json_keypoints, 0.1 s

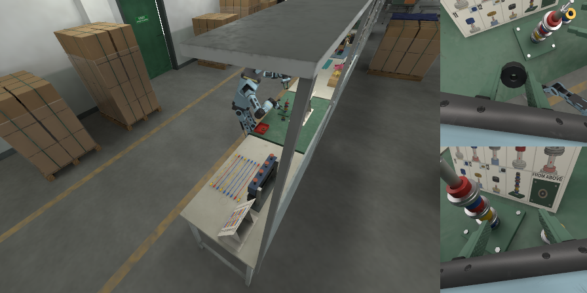R 458 -130 948, 79 27 -55, 32 -95 0, 78. L 460 156 1084, 30 -37 -88, -77 -63 0, 38. Base. Camera 442 -2267 2272, -28 67 -69, 94 32 -7
{"right": {"points": [363.1, -161.9, 1014.1, 442.4, -83.0, 948.5, 474.0, -176.2, 948.5]}, "left": {"points": [423.8, 200.7, 1188.8, 437.8, 137.2, 1083.8, 482.9, 174.2, 1083.6]}, "base": [0.0, 0.0, 0.000]}

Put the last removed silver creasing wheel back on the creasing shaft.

{"right": {"points": [372.8, -191.7, 991.2, 456.3, -116.2, 925.7, 483.1, -214.0, 925.6]}, "left": {"points": [423.8, 200.9, 1189.2, 440.1, 139.2, 1084.2, 480.7, 172.6, 1084.1]}}
